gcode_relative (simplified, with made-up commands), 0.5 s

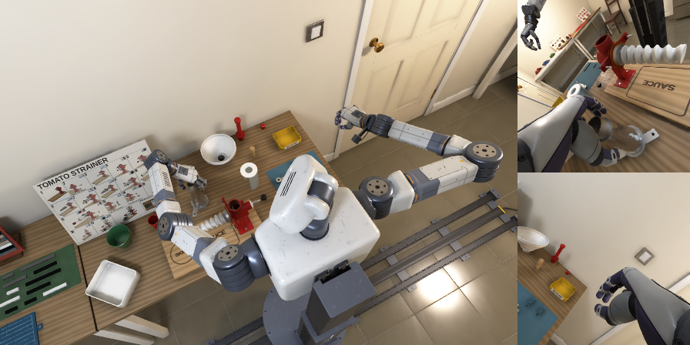R 476 -397 1124, 37 8 -93, 91 19 38, 8, tips 15 35 125, 23 59 125, 6 59 125, -10 40 66, -22 39 60. L 595 254 949, 0 0 -100, 48 88 0, 69, tips 15 -5 124, 23 -89 125, 6 -89 125, -10 -40 66, -21 -39 59. Base. Camera -215 212 2270, 48 -16 -86, -43 -90 -7

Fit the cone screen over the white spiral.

T1 G91 G1 X0.0 Y0.0 Z0.0 A0.0 B0.0 C0.0 S8.7
T2 G91 G1 X0.5 Y0.3 Z-0.5 A0.0 B0.0 C0.0 S44.4
T2 M100 (thumb) 0.2 -13.6 0.1
T2 M100 (index) 0.0 12.8 0.1
T2 M100 (middle) -0.1 12.6 0.1
